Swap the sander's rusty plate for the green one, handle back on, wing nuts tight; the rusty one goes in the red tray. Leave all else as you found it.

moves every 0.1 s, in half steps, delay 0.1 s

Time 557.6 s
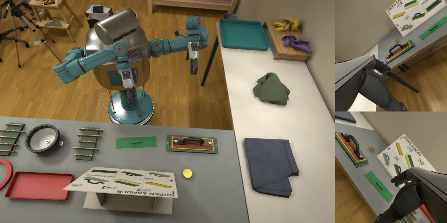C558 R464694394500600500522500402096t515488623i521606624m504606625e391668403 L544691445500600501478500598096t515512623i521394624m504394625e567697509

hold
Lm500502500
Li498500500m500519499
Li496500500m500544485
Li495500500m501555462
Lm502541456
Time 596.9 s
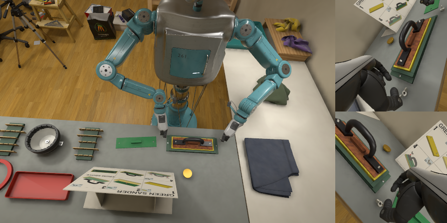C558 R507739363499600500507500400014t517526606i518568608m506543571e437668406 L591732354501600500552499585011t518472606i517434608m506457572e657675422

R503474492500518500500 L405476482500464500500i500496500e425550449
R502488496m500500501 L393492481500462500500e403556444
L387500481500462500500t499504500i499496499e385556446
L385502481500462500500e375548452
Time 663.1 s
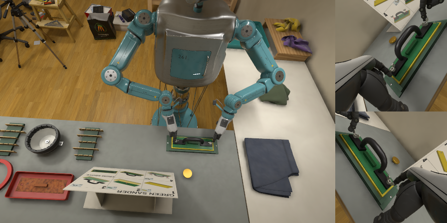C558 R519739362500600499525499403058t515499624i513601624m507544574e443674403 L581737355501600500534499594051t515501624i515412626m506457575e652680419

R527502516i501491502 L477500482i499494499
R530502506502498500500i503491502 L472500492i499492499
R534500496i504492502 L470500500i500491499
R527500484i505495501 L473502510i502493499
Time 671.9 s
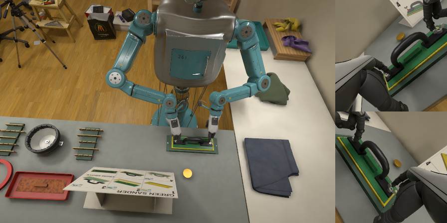C558 R523740357499600500525500403055t515499624i515594625m507544574e448675401 L572738360500600499501501600056t515500624i518403625m506457575e640691418

L525506512i496509501
L526506508i496511501
L526506506i494512501
L524506506i493513501
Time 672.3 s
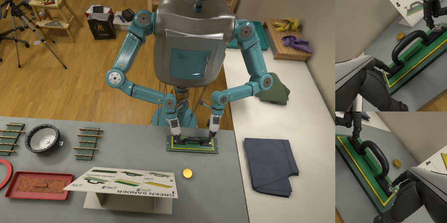C558 R523740357500600500525500403055t515499624i515594625m507544574e448675401 L574738361500600499502501600056t515500624i521402625m506457575e642690419

Li492513501
Li491514501
hold
Li490514500
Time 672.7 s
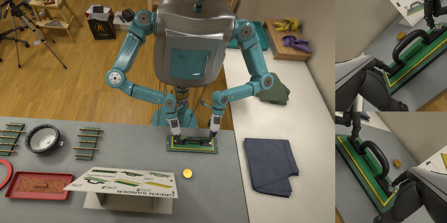C558 R523740357500600500525500403055t515499624i515594625m507544574e448675401 L574738361499600499503501600055t515500624i520403626m506457575e642690420

Li490515500
hold
R506498502 Li491515500
Li491516500
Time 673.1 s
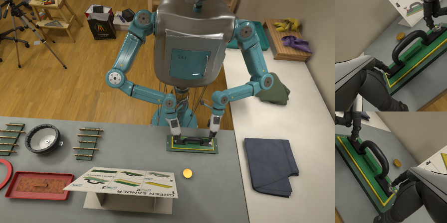C558 R523740357500600500525500403055t515499624i515594625m507544574e448675400 L574738361499600499503501600055t515500624i518404625m506457575e642690420

Li490516500
hold
Li490517500
R498500500500494500500 L520506505i490517500
R490500495500482500500 L510504503i490518500
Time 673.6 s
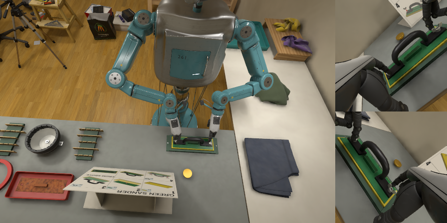C558 R524740357500600500526500403055t515499624i515594625m507544574e448675401 L573738361499600499504501600055t515500624i517404625m506457575e642690419

R484498495498474500500 L500504500
R482498495498470500500e470472500 L494502500
R482500497500468500500 L492502501
R480500497502468500500 L492502501
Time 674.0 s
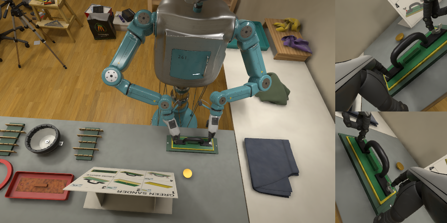C558 R520740356500600499547499412055t515499624i515594625m507544574e442669401 L572738360501600500501500600048t515500624i512418626m506457575e638692418

R478500497500470500500 L488500493i496499499
R478500497500470500500 L491500483i500489499
R480500497500470500500 L493502482i502487499
R482500499502468500500 L497504490
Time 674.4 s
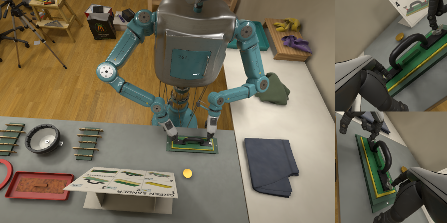C558 R516740355499600499564500423055t515499624i515594625m507544574e438664401 L570738358501600500499500600051t515500624i512413626m506457575e635692416

R488500499502474500500 L500506498
R494500498500488500500 L500508500
L500508500
R500500502 L500508500
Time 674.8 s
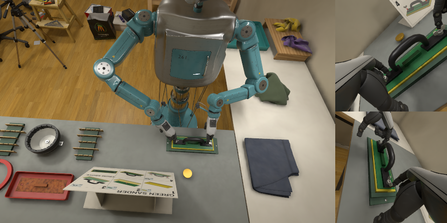C558 R514740355500600499574500433055t515499624i515594625m507544574e437660400 L569740357501600500499500600054t515500624i514406625m506457575e635693416

Li501499500
R502500502
hold
hold
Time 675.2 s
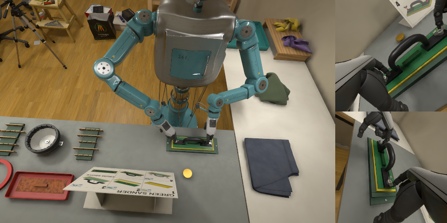C558 R514740355499600499574500432055t515499624i515595625m507544574e437660400 L569740357501600499499501600054t515500624i515407625m506457575e635693416

Li501498500
hold
R498500500
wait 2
Ri501499500
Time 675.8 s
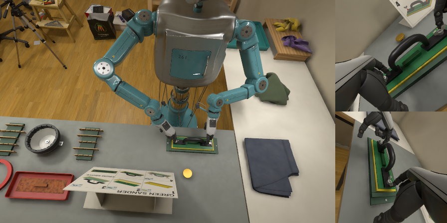C558 R513740355499600499574500432055t515499624i515595625m507544574e437660400 L569740357501600499499501600054t515500624i515406625m506457575e635693416

hold
Ri501498500
R500502502 L502508500
R500502506 L502510502i501499500
R499502512
R501502514 L502512502
R503502516i501496501 Li501499501
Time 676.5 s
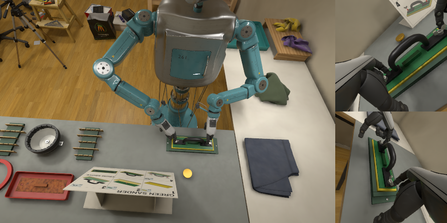C558 R513740357499600499573500432057t515499624i514598624m507544574e436661401 L569740357501600498499502600054t515500624i515406625m506457575e635693417

R505502518i502495502
R509502519i502493502
R513502521i504491502 Li502499500
R515504521i505490502
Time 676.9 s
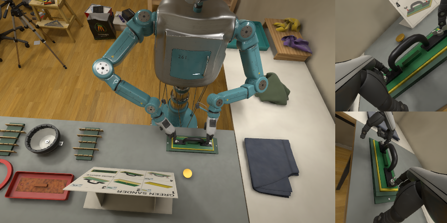C558 R514740358499600499572500431057t515499624i511599624m507544574e435662402 L569740357501600498499502600054t515500624i515406626m506457575e635693417

R517504521i507489503 L502512502
R517504523 Li502499499
Ri508488503
Ri509487503
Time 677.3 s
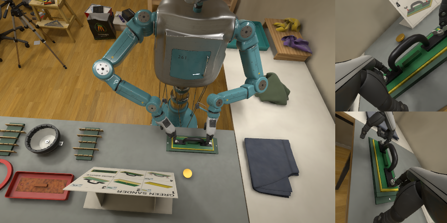C558 R514740359499600498571500430057t515499624i511599624m507544574e435663403 L569740356501600498499502600054t515500624i515405625m506457575e635693417

Ri509486503
Ri510485502
hold
Ri510487502
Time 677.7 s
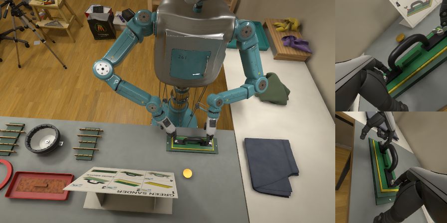C558 R514740359499600498571499430053t515499624i514590625m507544574e435664403 L569740357501600498499502600055t515500624i515405625m506457575e635693417

R513504517
R506502502i499505500 Li501502501
R504502500i495510499
R502502502i495510499
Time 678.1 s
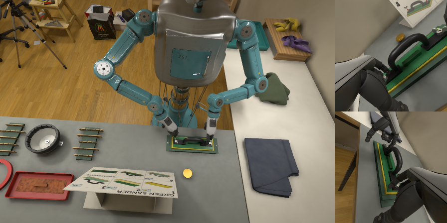C558 R516740362500600499574500432053t515499624i518590626m507544574e436664402 L569740357501600498499502600055t515500624i516404625m506457575e635693417

Ri496506499 Li501503501
hold
R500500498 Li500503501
Li500503501
Li500503501
hold
Li501504500
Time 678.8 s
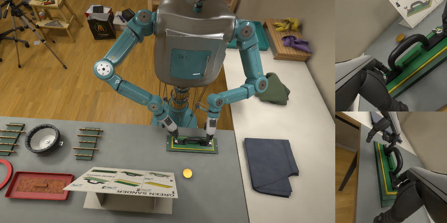C558 R516740362499600499574500433055t515499624i515594626m507544574e436664402 L569740357500600498499502600054t515500624i515405626m506457575e635693417

R500502498
hold
Li501504501
hold
R500500498
R496500494e500490496
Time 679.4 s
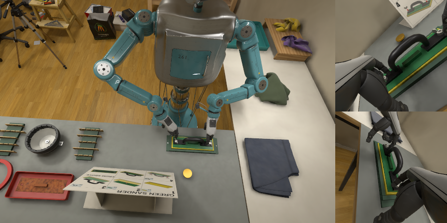C558 R516741362500600499574500433055t515499624i515594626m507544574e436664402 L569740357501600498499502600054t515500624i515405625m506457575e635693417

R491498487
R485496481 L502510502i501505501
R479496477 L502508502i500505501
R478496475 L502504502
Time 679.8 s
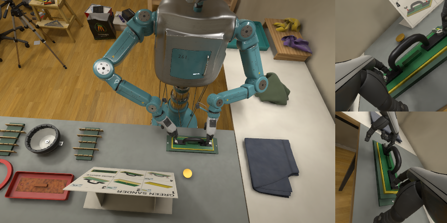C558 R514740360500600500575500434055t515499624i519593626m507544574e436661401 L569740357500600498499502600054t515500624i516405626m506457575e635693417

R480496475i497501499 L500500502
R485482479i495502499 L500482500
R491452487i494502499 L500448502i500504500
R498428496i495503499 L504422504i500499499e512476477
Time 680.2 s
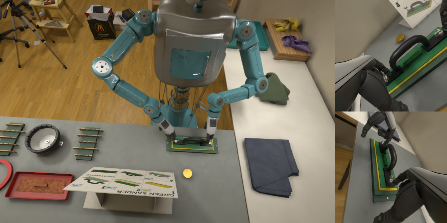C558 R512735356499600500574500433055t515499624i515594625m507544574e434657401 L569735357501600500499500600052t515500624i515410626m506457575e635692415

R502424506i499501500 L513416511i500496499
R505430516t500495500i501505500 L523424520t501505500i500491499
R506438528i502505500 L534438528
R506450532e486474505 L536452530i500495500
